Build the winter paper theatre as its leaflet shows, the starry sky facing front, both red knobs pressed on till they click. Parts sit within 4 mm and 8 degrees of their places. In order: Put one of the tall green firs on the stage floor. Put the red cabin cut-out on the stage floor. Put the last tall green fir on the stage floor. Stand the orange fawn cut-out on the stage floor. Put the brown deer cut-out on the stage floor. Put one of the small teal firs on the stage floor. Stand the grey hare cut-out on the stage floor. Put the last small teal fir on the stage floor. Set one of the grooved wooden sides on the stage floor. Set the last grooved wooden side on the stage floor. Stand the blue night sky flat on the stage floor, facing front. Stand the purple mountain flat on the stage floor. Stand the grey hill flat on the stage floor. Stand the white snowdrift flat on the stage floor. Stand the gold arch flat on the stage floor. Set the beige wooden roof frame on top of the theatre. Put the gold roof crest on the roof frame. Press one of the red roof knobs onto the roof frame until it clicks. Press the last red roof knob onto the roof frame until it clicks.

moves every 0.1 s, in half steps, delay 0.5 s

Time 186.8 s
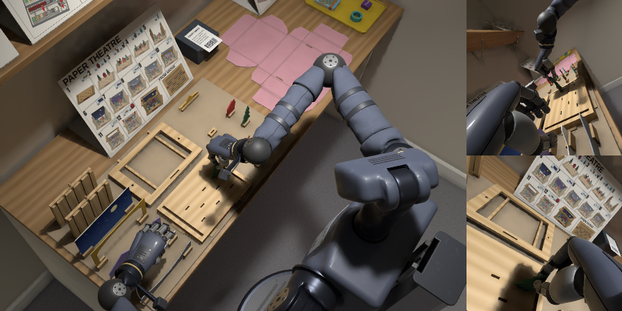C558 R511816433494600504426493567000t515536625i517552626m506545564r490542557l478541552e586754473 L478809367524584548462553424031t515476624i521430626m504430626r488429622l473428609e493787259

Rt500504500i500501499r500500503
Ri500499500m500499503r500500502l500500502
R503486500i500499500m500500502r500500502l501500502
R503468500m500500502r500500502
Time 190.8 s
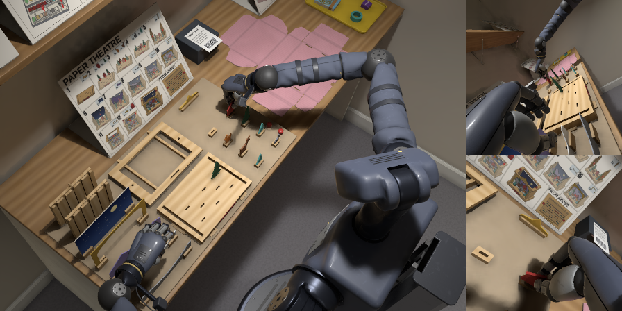C558 R523823494500600500419500559000t515538625i516554626m506543574r490540566l479539560e621755481 L478809367524584548462553424031t515476624i521430626m504430626r488429622l473428609e493787259

R500482500m500500497r500500497l500500498
R489474494503502503500t501507497m500500497r500501497l500500498
R476462488507502504500
R463458464511502506500m500501498r500501498l500501499e472484500
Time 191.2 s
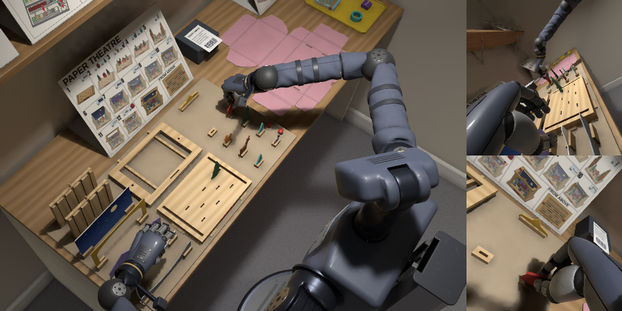C558 R523823495500600500419500559000t515538624i516553626m506544571r490540563l479539557e621755481 L478809367524585548462553424031t515476624i521430626m504430626r488429622l473428609e493787259

R457460436515504507500e464484499
R459468414516504508500e453488497
R463476407516504508500e449492496
R467482402514504509500e438496493
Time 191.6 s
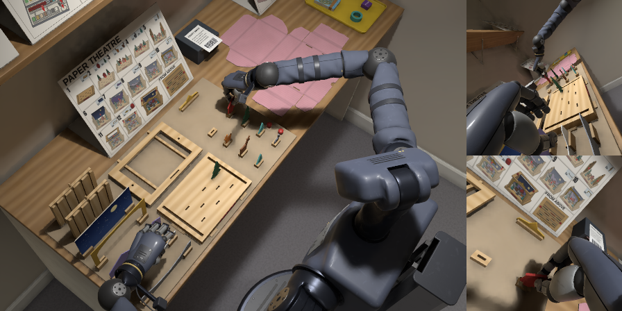C558 R522818494499600501420499560000t515539624i516553626m506544567r490540560l479540554e621754481 L478809367524585548462553424031t515476624i521430626m504430626r488429622l473428609e493787259

R471488400512504507500e431502489
R474492400515502507500e425500484
R475496399515502507500e417502478
R478500398514504509500e408506470
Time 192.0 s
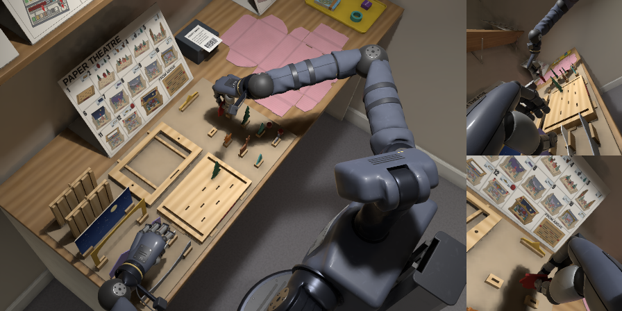C558 R513810482494599511422489561000t515538624i516553626m506545565r490541558l478541553e614751480 L478809367524585548463553424031t515476624i521430626m504430626r488429622l473428609e493787259

R481502398512504507500e405508460
R485508399515504507500e403516453
R488514399515504507500e401522441
R492518397515504507500e404522433 Le501496498
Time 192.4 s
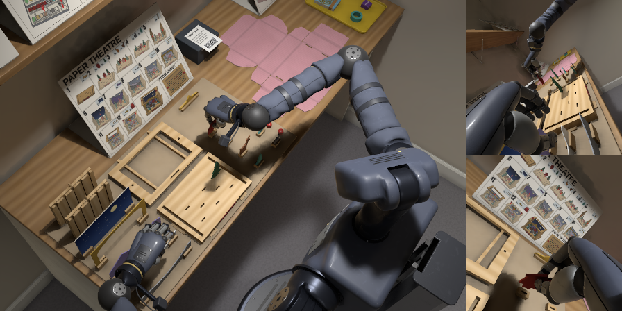C558 R507807460488597522424477561000t515538624i516553626m506545565r490541558l478541553e599750478 L478809367524585548462553424031t515476624i521430626m504430626r488429622l473428609e493787259

R502530400515504507500e411534426
R509538424512502507500
R513546453509502505500
R511534478506502502500
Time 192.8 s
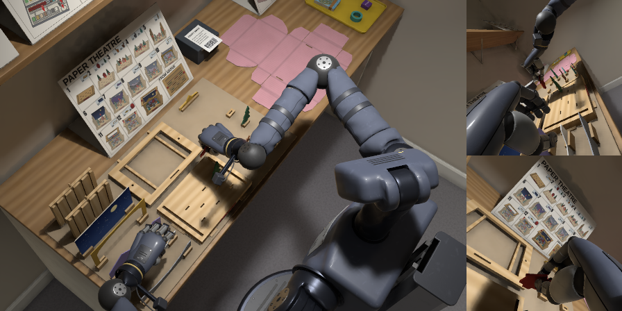C558 R503807438483593533428466560000t515538624i516553626m506545565r490541558l478541553e578753469 L478810367524585548463553424031t515476624i521430626m504430626r488429622l473428609e493787259

R505514494
hold
hold
R504506498501502506500e489484488
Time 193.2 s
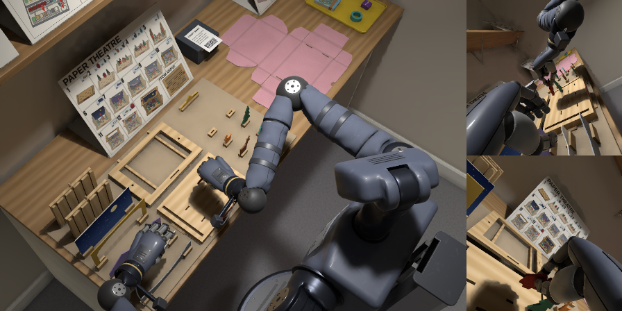C558 R502813418478588543432455558000t515538624i516553626m506545565r490541558l478541553e560760455 L478809367524584548462554424031t515476624i521430626m504430626r488429622l473428609e493787259

R508512496503504513500e480476478
R509510495504504508500e481480479
R508504496e491488490
R505502497t502508498m500500499r500501499l500501499e495496493
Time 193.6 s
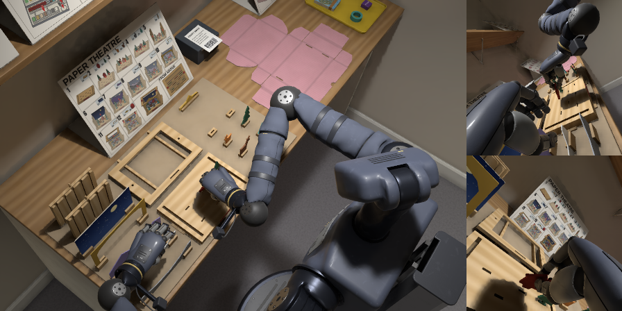C558 R504818415478586546433453557000t515538624i516553626m506545565r490541558l478541553e557764451 L478809367524585548462553424031t515476624i521430626m504430626r488429622l473428609e493787259

R501502498497500497500e500498500
R496500499492500491500e505494507
R490496502487500484500
R490496509479498485500
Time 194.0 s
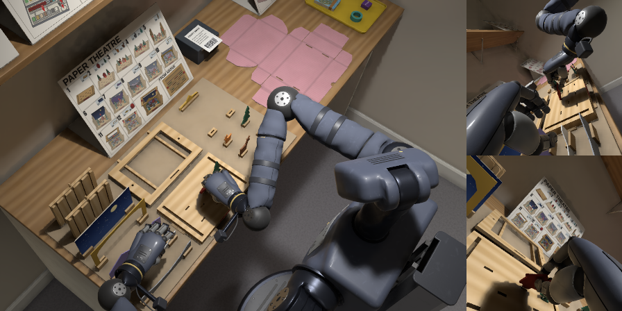C558 R505819415474584547437448558000t515538624i516553626m506545565r490541558l478541553e554760448 L478809367524584548462553424031t515476624i521430626m504430626r488429622l473428609e493787259

R492496516471496488500
R497496519472494493500
R502498517477496496500
R500500516479496501500
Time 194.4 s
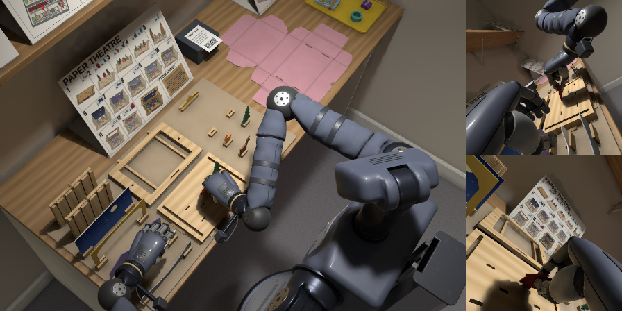C558 R505820414477586545436451559000t515538624i516553626m506545564r490542557l478542552e554759448 L478809367524584548462553424031t515476624i521430626m504430626r488429622l473428609e493787259

R500500513482496500500
R501500508487498500500
hold
hold
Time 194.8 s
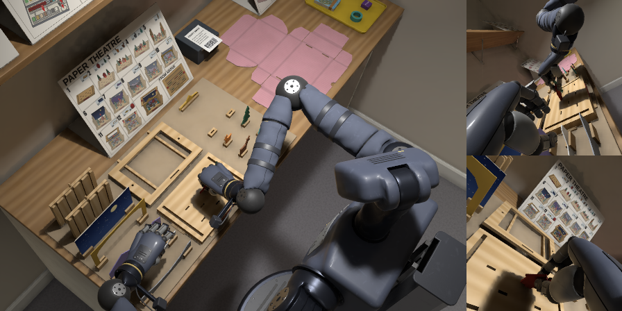C558 R503819416484595528430469565000t515538624i516553626m506545564r490542557l478542552e561757456 L478809367524584548462554424031t515476624i521430626m504430626r488429622l473428609e493787259

hold
R497504503495500496500e503496503
R496506507491500495500e509494508
R497506510489500494500
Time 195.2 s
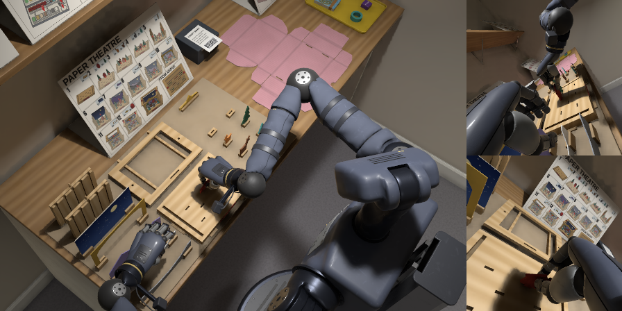C558 R504819418484598515429478567000t515538624i516553626m506545564r490542557l478542552e568757463 L478809367524584548462554424031t515476624i521430626m504430626r488429622l473428609e493787259

R495506509488500493500
R495506506488500493500
R495506506489500494500t502505498i501494498
R498504506493500496500t500502499i500498499
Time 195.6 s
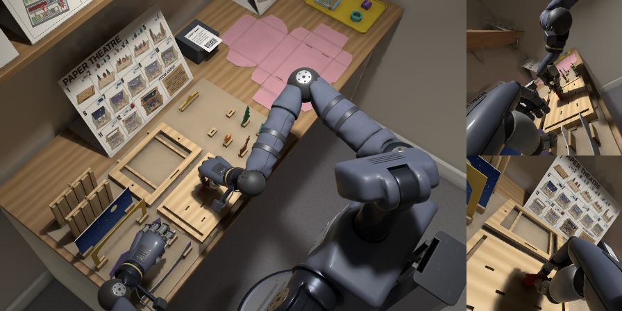C558 R503820418485598513428480567000t515539624i516553626m506545564r490542557l478542552e569757463 L478809367524584548462554424031t515476624i521430626m504430626r488429622l473428609e493787259

Rt500499500i500501500
Rt500498500i500502500
R500500500t500497500i500503500
Rt500496500i499504500
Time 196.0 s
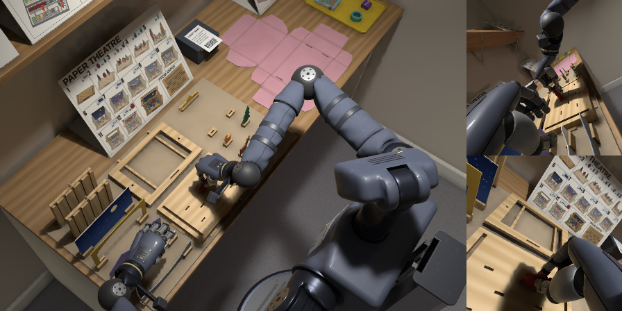C558 R502821420490599505428490568000t515538624i516553626m506545564r490542557l478542552e571757465 L478809367524585548462553424031t515476624i521430626m504430626r488429622l473428609e493787259

Rt500496500i499506500m500500502r500499504l500500502
Rt500498500m500497505l501498505
Rl500499504
Rm500499504r500500502
